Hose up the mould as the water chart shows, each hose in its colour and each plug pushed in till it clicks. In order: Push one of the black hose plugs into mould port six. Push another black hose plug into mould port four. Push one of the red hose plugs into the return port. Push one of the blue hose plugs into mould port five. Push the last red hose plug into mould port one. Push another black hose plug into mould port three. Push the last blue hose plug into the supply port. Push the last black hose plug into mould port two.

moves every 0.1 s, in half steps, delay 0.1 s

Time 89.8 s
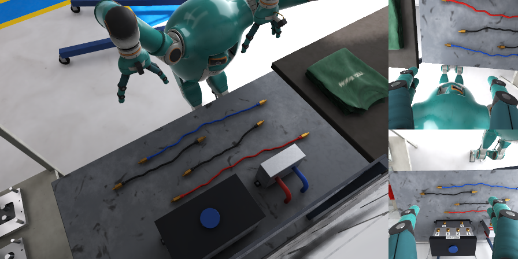C558 R450653383500600500585500553126t500425646i512574647m488574647e423631443 L550663442500600501415500447126t500575645i512426647m488426647e601640483

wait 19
B500499500
B501497500
B501493500
B502489499
B503486499
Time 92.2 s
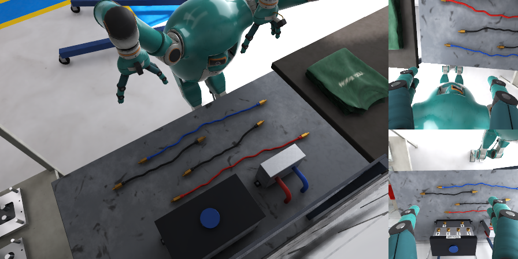C558 R449653382500600500585500553126t500425646i512574647m488574647e422631442 L549663442500600501415500447126t500575645i512426647m488426647e600640482

B504483499
B504479499
B504476499
B505474499
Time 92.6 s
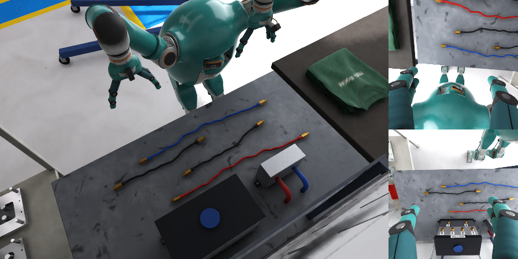C558 R443653377500600500585500553126t500425646i512574647m488574647e417631437 L543663436500600501415500447126t500575645i512426647m488426647e594640477

B505472499
B506469499
B506468498
B507466498
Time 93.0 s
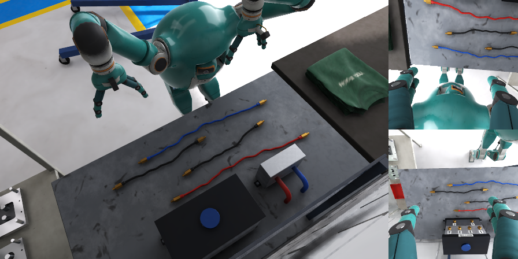C558 R433653369500600500585500553126t500425646i512574647m488574647e407631428 L533663428500600501415500448126t500575645i512426647m488426647e584640468

B507464498
B507463498
B507463498
B507462499
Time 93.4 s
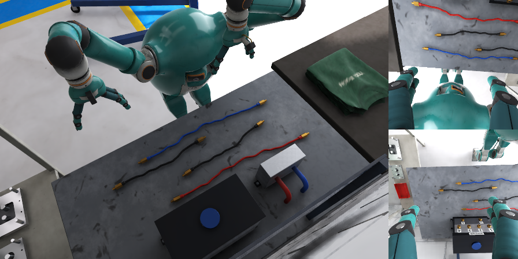C558 R421653358500600500585500552126t500425646i512574647m488574647e395631418 L521663416500600501415500448126t500575645i512426647m488426647e572640457

B508461499
B508462498
B507462498
B507463498
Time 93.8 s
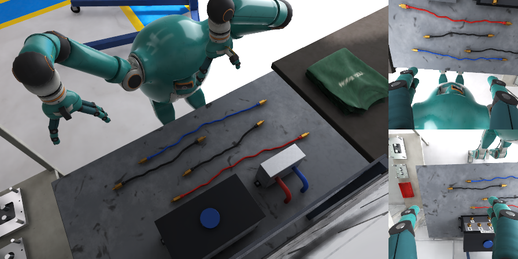C558 R407653347500600500586500552126t500425646i512574647m488574647e382631407 L508663404500600501414500448126t500575645i512426647m488426647e559640444

B507465498
B507466498
B506467499
B506469499
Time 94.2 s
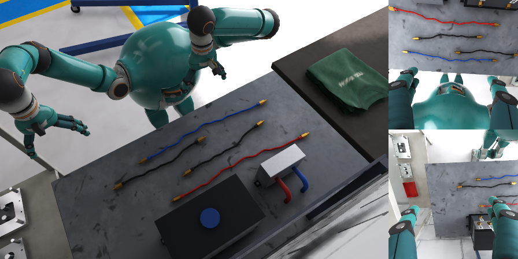C558 R394653336500600500586500551126t500425646i512574647m488574647e369631396 L495663393500600501414500449126t500575645i512426647m488426647e547640433

B505472499
B505474499
B504477499
B504480499
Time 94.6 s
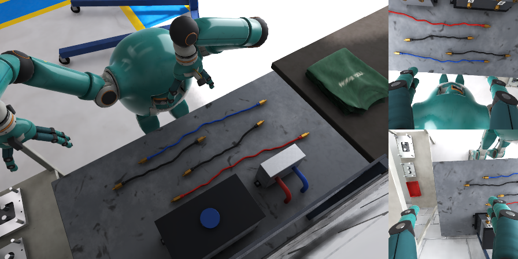C558 R384653328500600500586500551126t500425646i512574647m488574647e359632388 L485663384500600501414500449126t500575645i512426647m488426647e537640424

B503483499
B503486499
B502489499
B501493500
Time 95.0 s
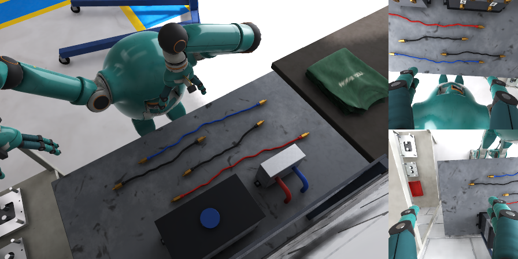C558 R378653323500600500586500551126t500425646i512574647m488574647e353632383 L479663379500600501414500450126t500575645i512426647m488426647e531640419

hold
hold
hold
hold
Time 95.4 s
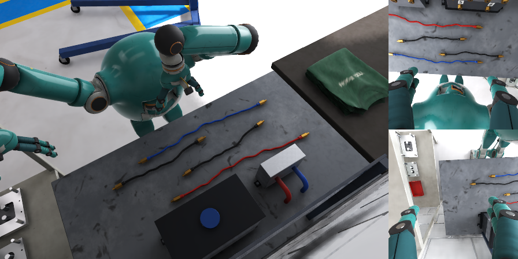C558 R376653322500600500586500551126t500425646i512574647m488574647e352632382 L478663378500600501414500450126t500575645i512426647m488426647e530640418

hold
E503501
E521504
E551509
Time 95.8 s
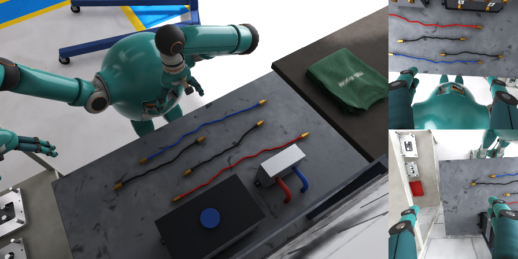C558 R376653322500600500586500551126t500425646i512574647m488574647e352631382 L478663378500600501414500450126t500575645i512426647m488426647e530640418

E583515
E605519
E608520
E591516
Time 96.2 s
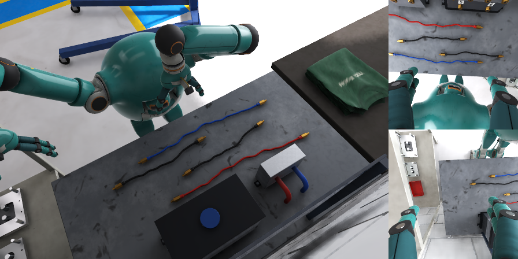C558 R376653322500600500586500551126t500425646i512574647m488574647e352631382 L478663378500600501414500450126t500575645i512426647m488426647e530640418

E558510
hold
hold
hold
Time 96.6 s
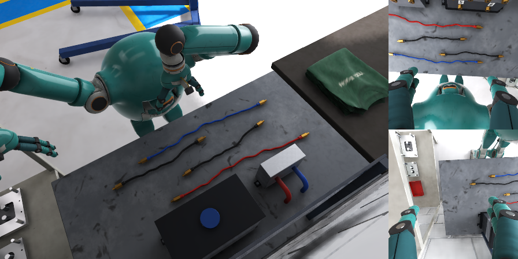C558 R376653322500600500586500551126t500425646i512574647m488574647e352631382 L478663378500600501414500450126t500575645i512426647m488426647e530640418

hold
hold
hold
R503516497501504493500t500503500i500497500m500497500e478516492 L519508495502494510500t500497500i500503500m500503500e523504513
R505534494500510484500t500512500i500489500m500489500e456534487 L540516489503486518500t500488500i500512500m500512500e545512527
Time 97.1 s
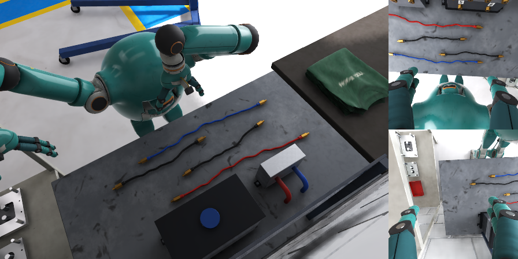C558 R376653322500600500586500550126t500425646i512574647m488574647e352631382 L478663378499600501414500449126t500575645i512426647m488426647e530640418

R512544492501512480500i500488500m500488500e450540488 L555522486504480527500t500488500i500512500m500512500e561526529
R521548494503512477500t500510499i500489499m500489499 L561526488504478529500t500490500i500511500m500511500
R531550497505510475500t500507499i500490499m500490499 L563528489504478529500t500493500i500511500m500511500
R538550500506508474500t500506500i500489500m500489500 L560528490504478529500t500494500i500511500m500511500
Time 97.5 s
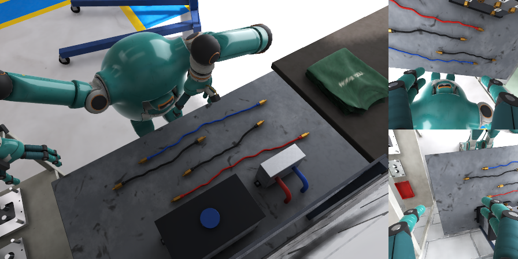C558 R380663320516599501589485542104t500438646i512559647m488559647e342639379 L490668375479598502424485437105t500562646i512440647m488440647e542645424

R543548504509504474500t500506500i500488500m500488500 L557528490506476531500t500494500i500511500m500511500
R546544510509502474500t500506500i500487498m500487498 L553530492507476529500t500494500i500511499m500511499
R550538512510500475500t500508500i500488494m500488494 L551532495506478528500t500493500i500511495m500511495
R553532515512498473500t500508500i500487487m500487487 L550534499504478529500t500492500i500512490m500512490
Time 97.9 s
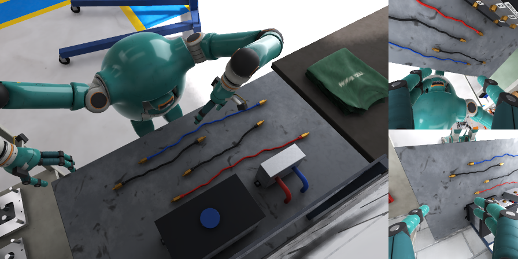C558 R391673322535593506586465538082t500446645i512545645m488545645e334648377 L501674373457591501441473424084t500554646i512454646m488454646e555655431

R551530516512496473500t500509499i500488486m500488486 L547534500504476529500t500491499i500513485m500513485
R549528519512494476500t500509495i500489490m500489490 L541532500506478531500t500491495i500511488m500511488
R548526521512494476500t500509492i500491496m500491496 L534530499506478531500t500491492i500510493m500510493
R548526521513494475500t500510488i500497499m500497499 L528530500504478529500t500491489i500503498m500503498
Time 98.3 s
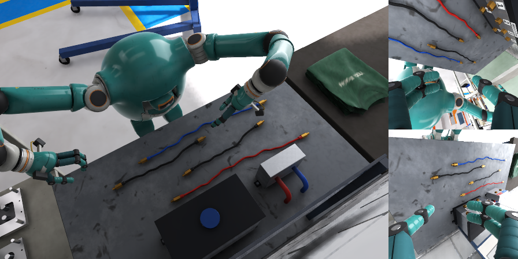C558 R402680326552584515576446537055t500457643i512529631m488529631e331653375 L510681373438578495463465414056t500543643i512470631m488470631e564665440

R546522522513494475500t500512488i500496499m500496499 L526528500504478529500t500488488i500504500m500504500
R548520521510494475500t500510492i500498500m500498500 L521526499503480531500t500490491i500503500m500503500
R548518521510494475500t500507496i500498500m500498500 L518522497503480531500t500492495
R546518520512494476500t500501502i500499500m500499500 L515520494503478531500t500497500i500501500m500501500
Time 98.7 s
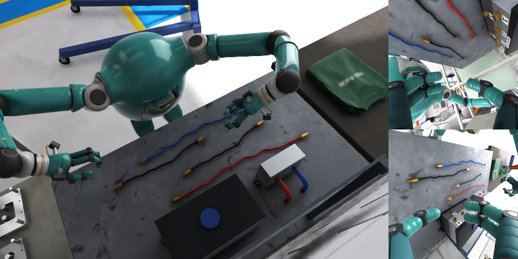C558 R413684331566571525563430535037t500470630i512525631m488525631e329656374 L515687373423562486486462409038t500530630i512475631m488475631e569673450

R542518519512496476500t500501502i500494498m500494498 L510518490503478531500t500501503i500504499m500504499
R543516517512496473500t500501500i500499500m500499500 L507516488503478531500t500498500i500501500m500501500
R544516515512498473500t500503498i500501500m500501500 L507514485504476529500
R544518513513500475500 L508512481504476529500t500497498i500499500m500499500
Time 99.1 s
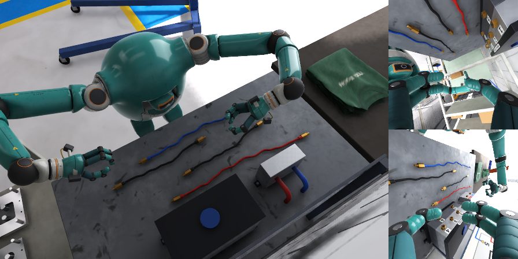C558 R423688335577555533546416529033t500472631i512522630m488522630e329659372 L517690370414544473511464407034t500528631i512477630m488477630e572679458

R544520510512502476500 L505512478504476529500i500499500m500499500
R545524505512504476500 L505512475506474528500
R547528502512506476500 L505510475507474526500
R548532501513508477500 L506510474507474526500
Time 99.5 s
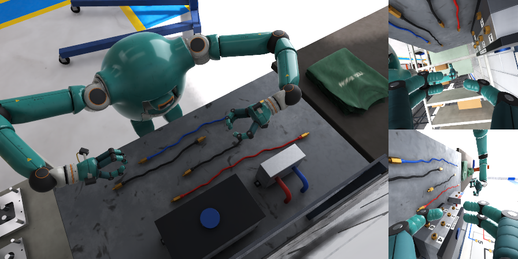C558 R433692337586536536531407520033t500474629i512524630m488524630e329663368 L518692364413527458535473411033t500526629i512476630m488476630e573684463

R553536502515510479500 L506510471507474526500
R558540501515512481500 L505510468508474525500
R564542503518512484500 L507512467510474526500
R567540503519512487500 L505512468511474524500
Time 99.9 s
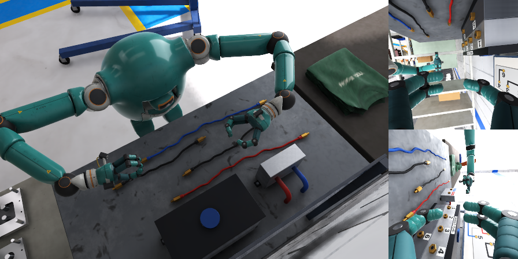C558 R446700337593518532517402507033t500474629i512524630m488524630e331670361 L520694357419513442556487418033t500526629i512476630m488476630e574687466

R569536504520514491500 L507510467511472524500
R569532507521514494500 L507508467509472523500
R571524509521514496500 L507506467511472522500
R572518510523514498500 L505506468512472523500
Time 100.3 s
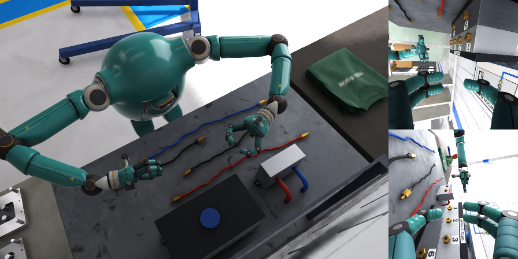C558 R462707339596508525510401490033t500474629i512524630m488524630e336682350 L522696349431505427573505432033t500526629i512476630m488476630e574691466

R577512514524514499500e543552460 L507504469512472523500
R579506518523514501500 L508500471512472523500
R576498518523512503500 L509496474511472524500
R573494515525512505500 L509492476511474524500
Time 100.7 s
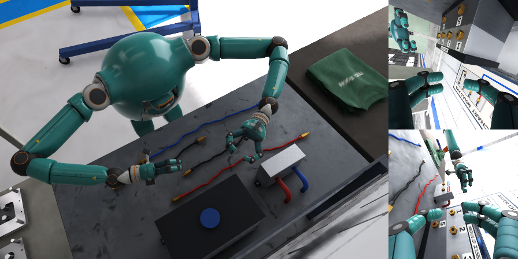C558 R479710342599504516508404472033t500474629i512524630m488524630e346695342 L524696342448501415583525450033t500526629i512476630m488476630e574692465

R569490517525514507500 L512490479512474523500
R564488519522514511500 L512486482512472523500
R559488522520512514500 L514486486511472524500
R553490523519512515500 L516484490509472523500e499508492
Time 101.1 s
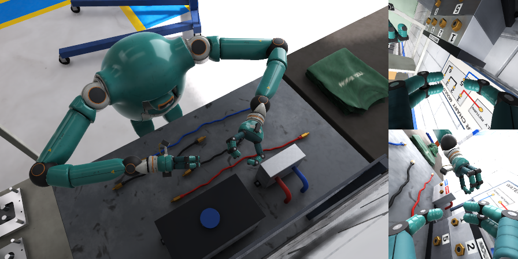C558 R494708346599508508511412454033t500474629i512524630m488524630e359703335 L527693337466501406585544470033t500526629i512476630m488476630e574693463

R546492522517512517500 L519486495511472522500e499508492
R540496520515512520500 L520486498512474523500
R533500519512512523500 L521488499512474523500
R526500516509512520500 L520488504512474520500
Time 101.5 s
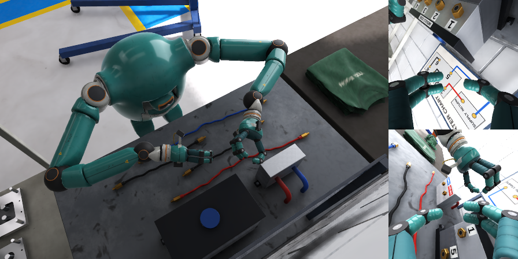C558 R503707350598521501518420443033t500474629i512524630m488524630e373703330 L532690336486505401579560492033t500526629i512476630m488476630e574694461

R515504510505508512500 L513496503508484512500
hold
hold
L500500500500500500500
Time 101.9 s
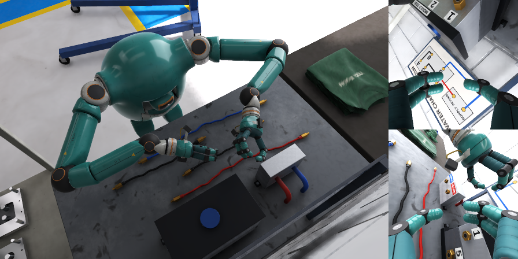C558 R506707352596529497521424439033t500474629i512524630m488524630e381701329 L534690337495509401575566502033t500526629i512476630m488476630e574692460

R502500501500500503500 L503500503502498501500
R506504505501504511500 L512500507508488509500
R512508510504510521500 L521500515512478517500
R512512510504512524500 L526502522516474521500
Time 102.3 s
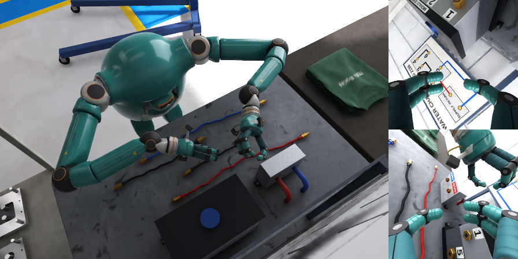C558 R507708353594534495524426438033t500474629i512524630m488524630e382699328 L536690338500513401571570509033t500526629i512476630m488476630e574692460

R506514508503512525500 L527506524519472521500
R500516503501512527500 L527512527520472519500
R497518500500512526500 L527516530519474518500
R493518499500512526500 L529520534522474518500
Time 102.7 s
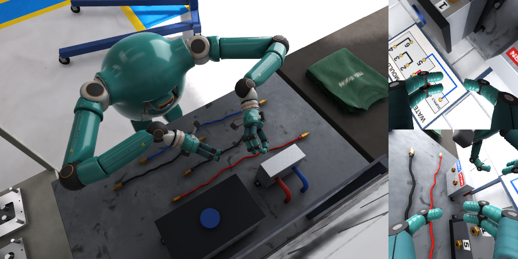C558 R508712354585552488532432434033t500474629i512524630m488524630e391693328 L543692344517528405556577533033t500526629i512476630m488476630e573688461

R490518497500512526500e524466502 L526524537523476519500
R487518494498510527500 L521528541525476517500
R485518493498510527500 L519530544524476517500
R482518493500510526500 L517532545525478517500
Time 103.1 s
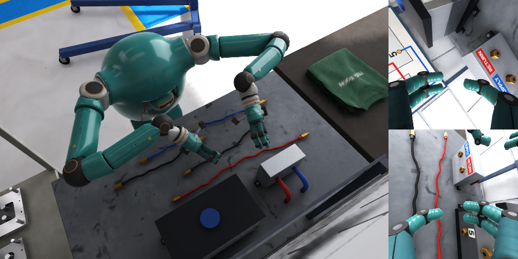C558 R505716353572567481539439431033t500474629i512524630m488524630e397687328 L549698352529547416537575555033t500526629i512476630m488476630e573685462

R482518493500510526500 L516532547526478516500
R481518492498510527500 L516534550527478517500
R478518489498510527500 L518534548527478517500e498484509
R476520491501508527500 L515536548526478516500
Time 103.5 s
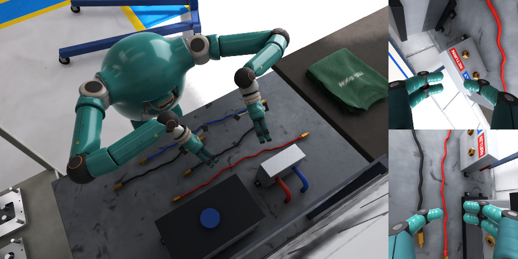C558 R500721351555580476545447429033t500474629i512524630m488524630e402682329 L553706364534565433517566573033t500526629i512476630m488476630e573682464

R476518491501508527500 L509538552527478517500
R476520491504508527500 L508538550527480517500
R477518494504506527500 L508534548527480517500
R477520494506504528500 L508536548527478517500
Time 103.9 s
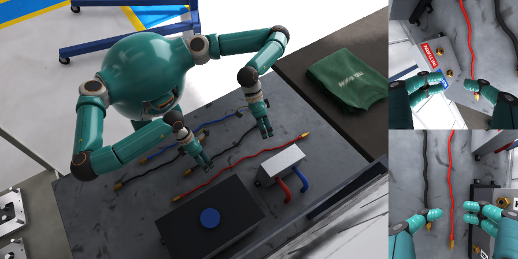C558 R494725349537590475551458425033t500474629i512524630m488524630e406680330 L555715375534581453496551586033t500526629i512476630m488476630e573680466

R477520494507504526500 L506534546526478519500
R477520497510504526500 L505536548526478519500
R477518499510504526500 L505534545525478517500
R477518499511504524500 L503536544525478517500
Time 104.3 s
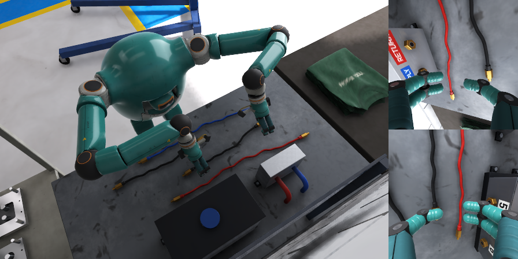C558 R489730348517596480555474421033t500474629i512524630m488524630e410679331 L556723386528593475475532592033t500526629i512476630m488476630e573681467

R477518502514504524500 L503536541526478519500
R479520504514502524500 L501534537525478517500
R481520505515500523500 L499534536525476517500
R482518506516500521500 L499534536523478516500
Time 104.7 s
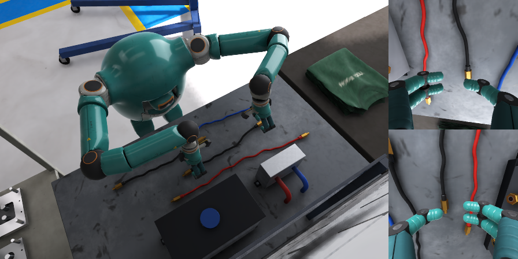C558 R483734349499599489557492418033t500474629i512524630m488524630e413681332 L556731396517599497457510590033t500526629i512476630m488476630e573682467

R482514506515500520500 L500528531520480514500
R488510505511500514500e510498503 L499520523515484510500
R492506504508500509500e506496502 L499512514511490506500
R496502502e500502500 L500506510506494502500
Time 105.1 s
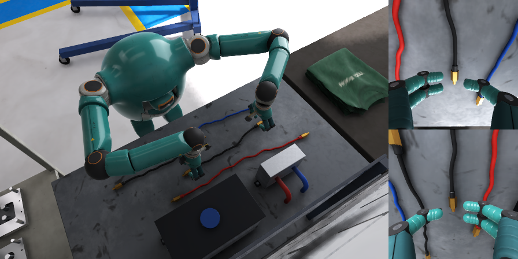C558 R480736350486599499557507418033t500474629i512524630m488524630e416682332 L556736402507599512445494583033t500526629i512476630m488476630e573685466

R497500500502500501500
R499500502
L500500500502500501500
hold
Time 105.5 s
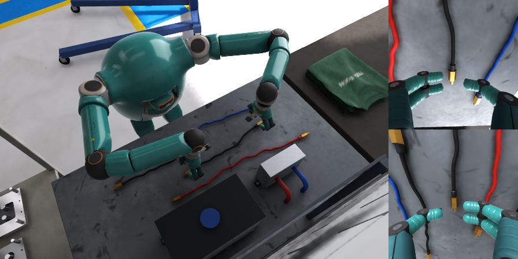C558 R479737350485599501557509418033t500474629i512524630m488524630e416682332 L555737403506599514443492582033t500526629i512476630m488476630e573685467

L500500500500500500500
R500504500 L500504500
R503524500 L503524503
R506544499 L505544504
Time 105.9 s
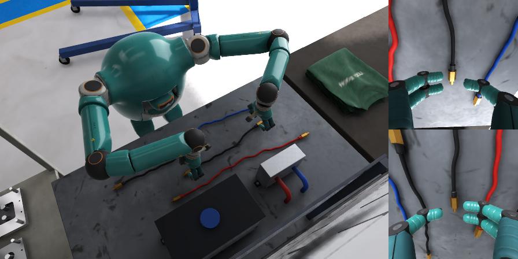C558 R480737351485599501557509418033t500474629i512524630m488524630e416683332 L556738403506599514443492582033t500526629i512476630m488476630e573685466

R506548499 L503548503
R502540501 L500540500
R502526501 L500526500
R502512501 L500512500
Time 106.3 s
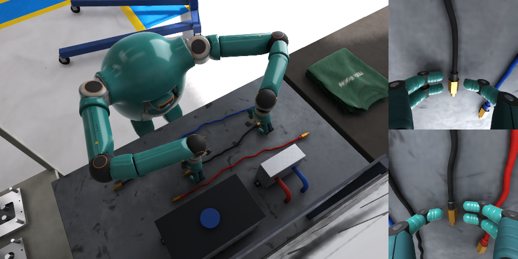C558 R480747351485599501557509418033t500474629i512524630m488524630e417688332 L556747404506599515443491582033t500526629i512476630m488476630e574688467

R500504500
Li500499501
Ri500501501
Ri500501502
Rt500504500i500497501m500496500 Lt500496500i500503501m500504500
Rt500505500i500496501m500495500 Lt500495500i500504501m500505500
Ri500496501 Lt500495500i500504501
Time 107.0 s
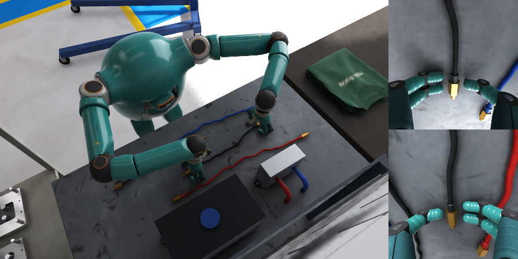C558 R481747351485599500557509418032t500475629i512524630m488524630e417689332 L556748404506599514443492582032t500525629i512477630m488476630e574689467

Rt500503500i500496501m500495500 Li500504501m500505500
Rt500503500i500496501m500495500 Lt500497500i500504501m500505500
Ri500496501 Li500504501m500505500
Rt500503500i500496501m500495500 Lt500497500i500504501m500505500
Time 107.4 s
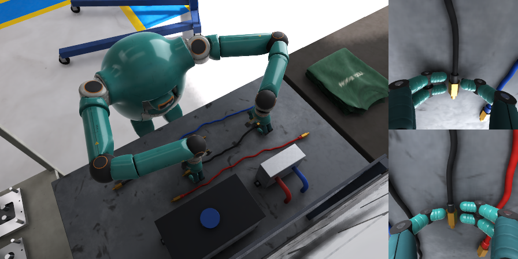C558 R481748351485599500557509418021t500480630i512518630m488518630e417689332 L556748404506599514443492582021t500520630i512482630m488483630e574689467

Rt500504500i500496501m500495500 Lt500496500i500504500m500505500
Rt500499500i500496501 Lt500501500i500505500m500500501
Ri500496501m500501500 Lm500499500
Ri500495501 Li500504500
